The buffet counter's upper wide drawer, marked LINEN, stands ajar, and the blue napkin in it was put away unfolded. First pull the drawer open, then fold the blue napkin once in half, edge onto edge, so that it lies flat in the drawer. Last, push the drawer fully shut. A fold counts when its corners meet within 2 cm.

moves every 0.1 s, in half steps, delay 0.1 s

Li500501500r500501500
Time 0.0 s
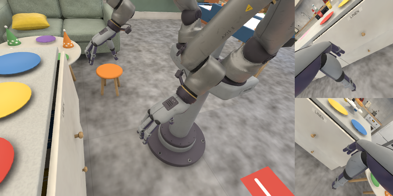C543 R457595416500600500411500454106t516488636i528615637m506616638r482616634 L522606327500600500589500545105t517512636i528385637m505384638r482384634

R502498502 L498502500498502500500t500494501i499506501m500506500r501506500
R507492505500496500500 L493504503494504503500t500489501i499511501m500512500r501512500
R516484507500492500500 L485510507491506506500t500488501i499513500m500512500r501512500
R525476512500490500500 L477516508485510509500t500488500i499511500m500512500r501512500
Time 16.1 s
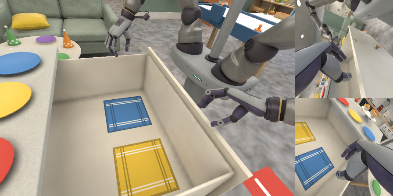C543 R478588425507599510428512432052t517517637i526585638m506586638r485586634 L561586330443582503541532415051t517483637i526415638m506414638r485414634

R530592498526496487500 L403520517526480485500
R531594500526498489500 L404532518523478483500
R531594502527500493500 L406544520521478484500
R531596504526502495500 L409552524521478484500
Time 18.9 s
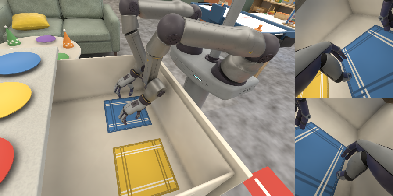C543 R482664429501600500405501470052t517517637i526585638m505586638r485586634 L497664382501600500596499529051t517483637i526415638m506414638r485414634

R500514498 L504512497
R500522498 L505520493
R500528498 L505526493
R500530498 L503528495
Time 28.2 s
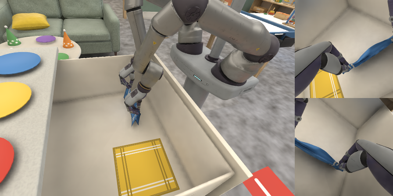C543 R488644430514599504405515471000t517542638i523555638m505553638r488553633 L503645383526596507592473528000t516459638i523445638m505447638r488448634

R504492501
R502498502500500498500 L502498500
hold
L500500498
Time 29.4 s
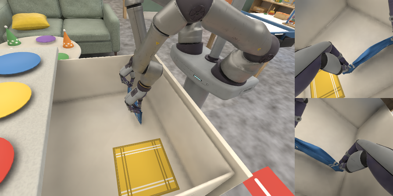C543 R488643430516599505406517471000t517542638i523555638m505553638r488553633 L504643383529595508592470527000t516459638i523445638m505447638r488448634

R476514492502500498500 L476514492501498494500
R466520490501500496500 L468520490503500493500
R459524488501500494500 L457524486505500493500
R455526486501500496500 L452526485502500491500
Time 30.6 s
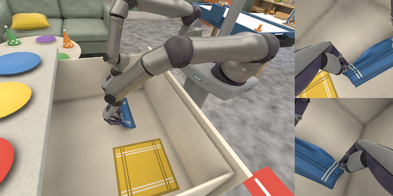C543 R463662423525597509408526472000t517542638i523555638m505553638r488553633 L479662375543589513585455526000t516459638i523445638m505447638r488448634

R461536489500498498500 L461538489501500496500
R468530492500500498500 L468530490
R476520492 L478520492500500500500
R485512495 L487514494
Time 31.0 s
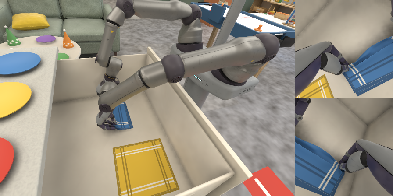C543 R456669420526596509408528472000t517542638i523555638m506553638r488553633 L471669373546588514584452525000t516459638i523445638m506447638r488448634

R491506498 L494508499
L498502500
hold
hold
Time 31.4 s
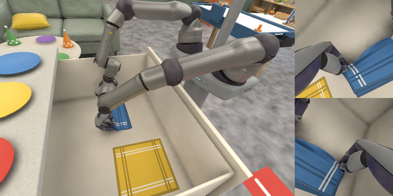C543 R454670420526596509408528471000t517542638i523555638m506553638r488553633 L470670372546588514584452525000t516459638i523445638m505447638r488448634

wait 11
Rt501507497i500497499m500501499r500503501 Lt501492497i500502499m500500499r500496500
Rt500499498i501506501m500509500r499508500 Lt501500499i501493501m500492500r499490500
Rt500493499i501513500m500512500r499511500 Lt500507499i501487500m500483501r499488500
Rt500491500i501514501m500510500r499514501 Lt500509499i501487500m500487500r499486501
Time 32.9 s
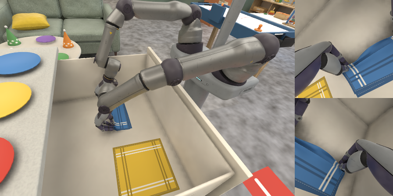C543 R454670420526596509408528471000t516542637i523556638m506556638r488556634 L470670372546588514584452525000t516458637i523443639m505445638r488443634

Ri501511500m500509500r499508500 Lt500508500m500492499r499492499
Ri500504499r499506500 Li500497499r500495499
Lm500499500
Ri500499499
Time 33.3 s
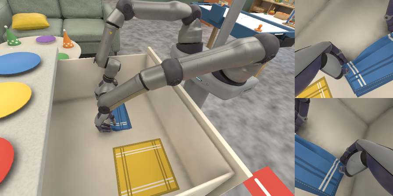C543 R454670420526596509408528471020t516533637i524571639m505569638r487569634 L470670372546588514584452525019t516467637i524431639m506431637r487431634

hold
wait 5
R500496500 L498496500
R498492498 L496492499
R493484497 L491484498
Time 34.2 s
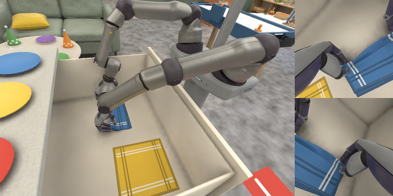C543 R454669420526596509408527471020t516533637i524570638m505570638r486571634 L470669372546588514584452525020t516467637i524431638m506430638r486430633

R489474498t500502500i500498500m500497500r500498500 L489474498t500498500i500502500m500502500r500501500
R494466499t500506500i499494500m500494500r500495500 L494468499t500495500i500505500m500505500r500504500
R500466500r500495500 L502468500t500495500i500505500m500505500
R511478506t500503499i500498499m500498499r500496500 L512476500t500495500r500504500
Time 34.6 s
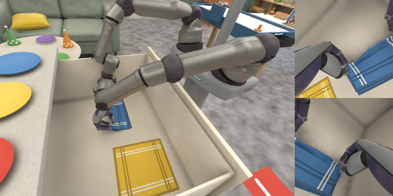C543 R453663419526596509408527471011t516537637i524565638m506564638r487567634 L469663372546588514584452525012t517463637i524435638m505435638r487433633

R518494511t500502500i500499500m500499500 L521492502t500495499i500503499r500503500
R521512512 L523514502t500499500i500501500r500501500
R516528511 L520530500r500501500
R512538508 L514538499
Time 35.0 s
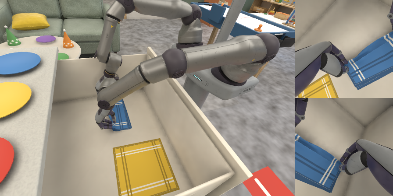C543 R457665422526596509408527471008t517539637i524564638m506564638r487565634 L473665372546588514584452525008t517461637i523437638m505436638r487435633

R507538503 L508540498
R502532502 L502534500
R500524500 L500524500
L500510500
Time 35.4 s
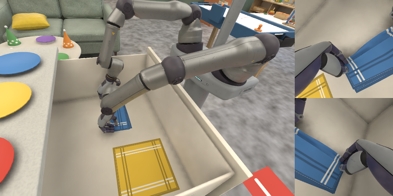C543 R458671423526596509408528471008t517539637i524564638m505564638r487565634 L474672372546588514584452525008t517461637i523437638m505436638r487436633

R500496500 L500496500
R500478500 L500480500
R500462500 L500462500i500499500
R500450500 L500450502
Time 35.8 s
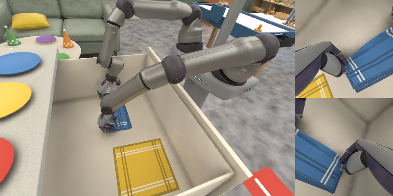C543 R458667422526596509408527471008t517539637i524564638m505564638r487565634 L474668372546588514584452525008t517461637i523437638m506436638r487436633

R500446500 L500444500
R500456500 L500456500
R500472502 L500470500
R500486502 L500486500
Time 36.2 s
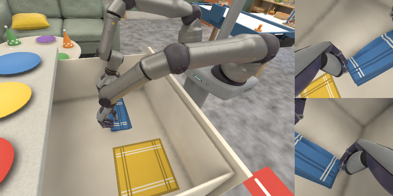C543 R457658422526596509408527471008t517539637i524564638m506564638r487565634 L474659372546588514584452525008t517461637i524436638m505436638r487436633

R502496500
L500500500
hold
Rt500499500i500501500m500501500r500501500
R502492502t500493500i501506500m500507500r499506500
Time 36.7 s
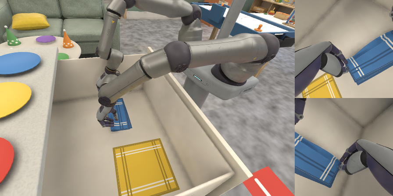C543 R458658422526596509408527471008t517539637i524564638m506564638r487565634 L474658372546588514584452525008t517461637i524436638m505436638r487436633

R504480501t500489500i501510500m500511500r499509500
R507460503i501509500r499509500 L499500504
R511442504 L498502509498500502500
R513424506 L496506519497500507500
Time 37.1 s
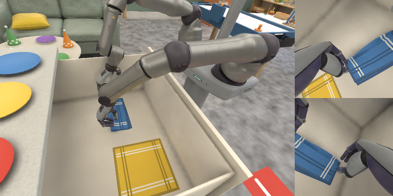C543 R459649423526596509408527471029t516529637i525574638m505574638r486575634 L474658373545588514584453525008t517461637i524436638m506436638r487436633

R518412507 L493508528496500511500
R520404506 L491510536495500515500
R520406506 L489512541495500517500
R518408509 L491516540497500515500
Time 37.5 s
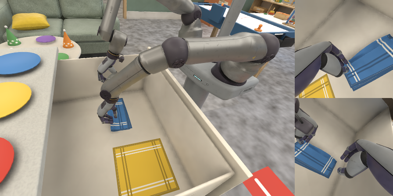C543 R462632424525596509408527471030t516528637i525575638m506575638r486576634 L472660379537592511588461527008t517461637i524436638m506436638r487436633

R520406508 L493520536496500513500
R520408506 L494526523496500509500
R518408507 L497530515
R518406507 L497532507498500502500
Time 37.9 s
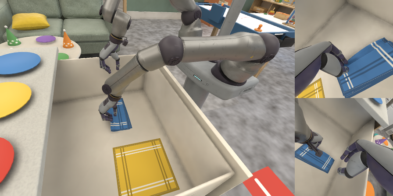C543 R467608426525596509408527471030t516528637i525575638m505575638r486576634 L470666386530595508591469528008t517461637i524436638m506436638r487436633

R518406507 L500532502500500502500
R518416507 L500526500
R513428506 L500520500
R511446504 L498506500
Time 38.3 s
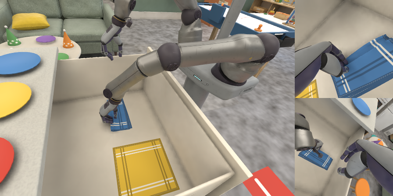C543 R471590427526596509408527471030t516528637i525575638m505575638r486576634 L470672386529595509591470528008t517461637i524436638m505436638r487436633

R507466503 L500494500
R502482502 L500474500
L500460500
L500450500
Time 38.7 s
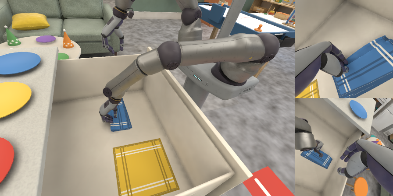C543 R472585428526596509408528471030t516528637i525575638m506575638r486576634 L470667386529595509591470528008t517461637i524436638m506436638r487436633

L500448500
L500456500
L500472500
L500486500
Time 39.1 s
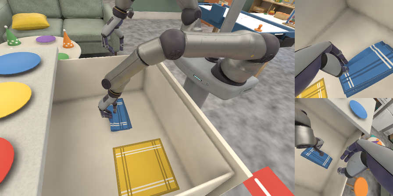C543 R472585428526596509408528471030t516528637i525575638m506575638r486576634 L470658386529595508591470528008t517461637i524436638m505436638r487436633

L500496500
hold
hold
L506496501498504502500
L514490499496508503500
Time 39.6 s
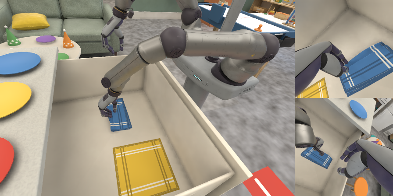C543 R472585428526596509408528471030t516528637i525575638m505575638r486576634 L470657386529595508591470527008t517461637i524436638m506436638r487436633

L524480497493514505500
L535472493489520508500
L544464485489526508500
L551458478489530508500
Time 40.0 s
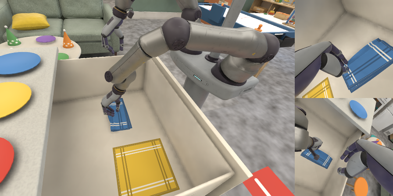C543 R472585428526596509408528471030t516528637i525575638m506575638r486576634 L475653385525597501595476519008t517461637i524436638m506436638r487436633

L553454467489530508500
L551454458489530506500
L549454448489530506500
L547452438489532506500
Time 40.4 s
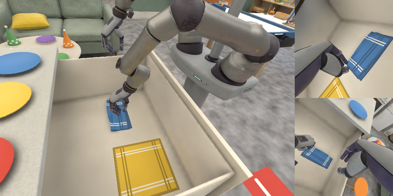C543 R472585428526596509408528471030t516528637i525575638m505575638r486576634 L487642376516598488599483496008t517461637i524436638m505436638r487436633

L544454431489530506500
L543456425489528506500
L540454421489528508500
L536454420488528510500
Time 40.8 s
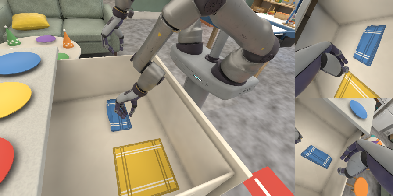C543 R472585428526596509408528471030t516528637i525575638m505575638r486576634 L494633362507598479597488477008t517461637i524436638m505436638r487436633

L533452418488526512500
L531452419489526514500
L532452421489526516500
L532452425489526518500
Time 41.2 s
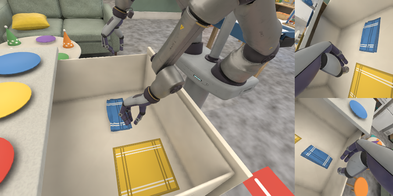C543 R472585428526596509408528471030t516528637i525575638m506575638r486576634 L501622344493596471591494459008t517461637i524436638m506436638r487436633

L535452428490526520500
L540450431490526522500
L544450441492524524500
L551450447492524524500
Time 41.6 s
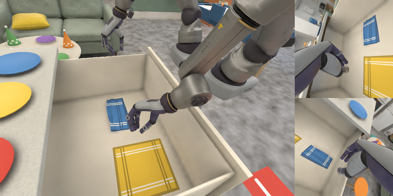C543 R472585428526596508408528471030t516528637i525575638m505575638r486576634 L508611328473591467581503442008t517461637i524436638m506436638r487436633

L559452456490526524500
L566454461491526526500
L576456469493526526500
L583458478492526524500
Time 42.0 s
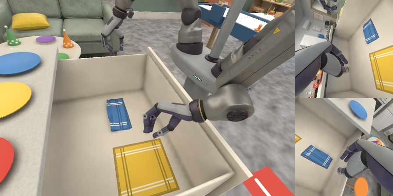C543 R472585428526596508408528471030t516528637i525575638m506575638r486576634 L520600318451581469568513428008t517461637i524436638m506436638r487436633

L591462489492526524500
L595468498492524524500
L601474505492524522500
L600480511494522520500
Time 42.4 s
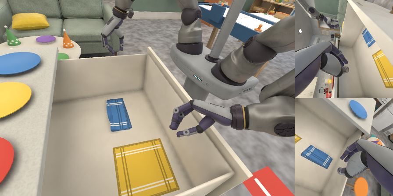C543 R472585428526596508408528471030t516528637i525575638m506575638r486576634 L542590316430567476548519414008t517461637i524436638m505436638r487436633

L601488517494520520500
L602496523494520520500
L599508528496518519500
L595520529496514521500
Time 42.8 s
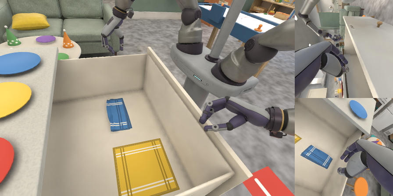C543 R472585428526596508408528471030t516528637i525575638m506575638r486576634 L561587320419556483533520408008t517461637i524436638m506436638r487436633

L583536531496512521500
L570556533498510521500
L543574532499506518500
L520586531499504515500
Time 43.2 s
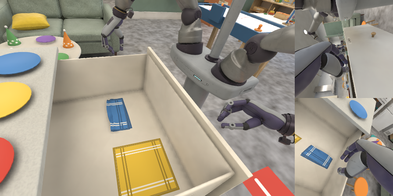C543 R472585428526596508408528471030t516528637i525575638m506575638r486576634 L579593328410542489522522405008t517461637i524436638m505436638r487436633

L501586528500502508500
L491574526501502504500
L488552521
L490532512500502500500
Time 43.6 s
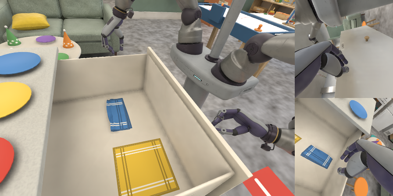C543 R472585428526596509408528471030t516528637i525575638m505575638r486576634 L580611335406534491518524405008t517461637i524436638m505436638r487436633

L495516505
hold
hold
hold
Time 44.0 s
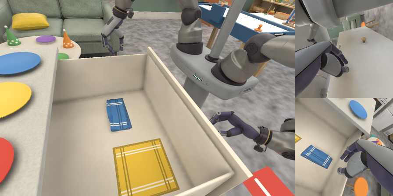C543 R472585428526596509408528471030t516528637i525575638m506575638r486576634 L579614336406534492517524404008t517461637i524436638m505436638r487436633

L496500499
L489500496
L478500492
L469498488
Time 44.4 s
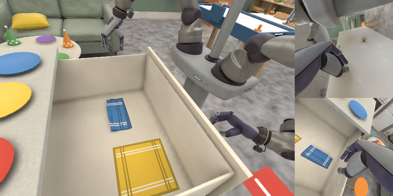C543 R472585428526596509408528471030t516528637i525575638m506575638r486576634 L576614335406534492517524404008t517461637i524436638m505436638r487436633

L456498484
L445500480502498500500
L430500473502496500500
L417500469500496500500
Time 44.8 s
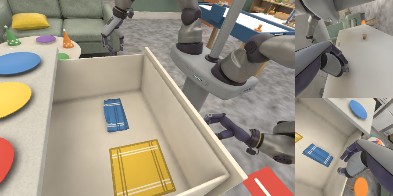C543 R472585428526596509408528471030t516528637i525575638m506575638r486576634 L567614332406534492518525405008t517461637i524436638m505436638r487436633

R500500500 L408500467500496500500r500500501
L408500467500496498500
L406500465500496498500
L406500465500496500500
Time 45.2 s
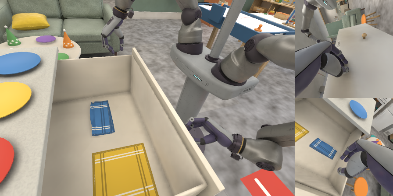C543 R472585428526596509408528471030t516528637i525575638m506575638r486576634 L545614324407535489520524405008t517461637i524436638m505436638r487436634

L406502465500494500500
L406502465
L408500465500496500500
L405500463500496500500
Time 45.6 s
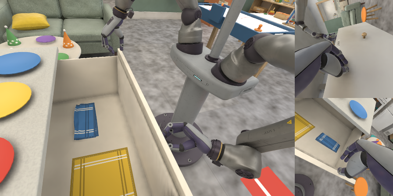C543 R472585428526596509408528471030t516528637i525575638m506575638r486576634 L527614317407534487522525406008t517461637i524436638m506436638r487435634

L406500465500496500500
L406500465500496500500
L405500463500496500500
L405500463500496500500
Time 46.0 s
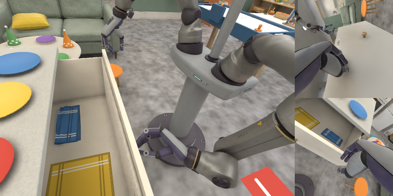C543 R472585428526596509408528471030t516528637i525575638m506575638r486576634 L506614310407534485524525406008t517461637i524436638m506436638r487435634

L405500463500496500500
L406500465500496498500
L406502465500494498500r500501499
L406502465
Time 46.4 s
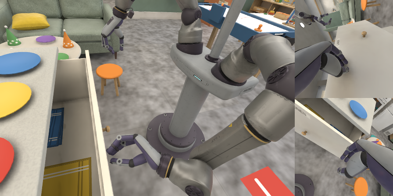C543 R472585428526596509408528471030t516528637i525575638m505575638r486576634 L485614302408535483526524407008t517461637i524436638m506436638r487435634

L410502464500496500500
L412500466500494500500r500501500
L419500469
L430500473500496500500
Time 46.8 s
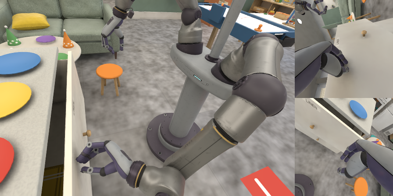C543 R472585428526596509408528471030t516528637i525575638m505575638r486576634 L464615294408535481529524407008t517461637i524436638m505436638r487436633

L447500478
L460500485
L474500491r500501501
L487500494
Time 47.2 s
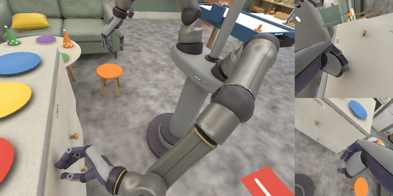C543 R472585428526596509408528471030t516528637i525575638m505575638r486576634 L455615291408535480530524408008t517461637i524436638m506436638r487437633

L493502495
L498502498500498500500
hold
L500500500r500499500
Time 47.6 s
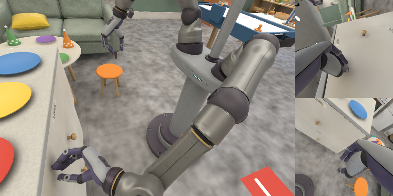C543 R472585428526596509408528471030t516528637i525575638m506575638r486576634 L454615290409535479530524408008t517461637i524436638m505436638r487437634

hold
L498500498
L495500497
L493500497
L491500498
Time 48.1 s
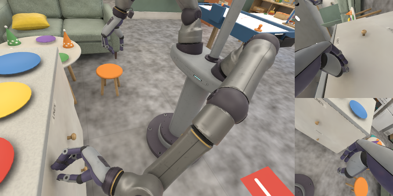C543 R472585428526596509408528471030t516528637i525575638m506575638r486576634 L454615290409535479530524408008t517461637i524436638m505436638r487436634

L491500498r500500499
L493500497
L493500497
L493500495
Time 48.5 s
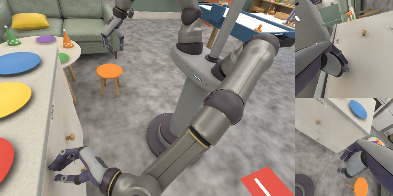C543 R472585428526596509408528471030t516528637i525575638m506575638r486576634 L452615290409535479530524408008t517461637i524436638m506436638r487436633

L491500496
L491500498r500500501
L491500498
L500500500500500500500
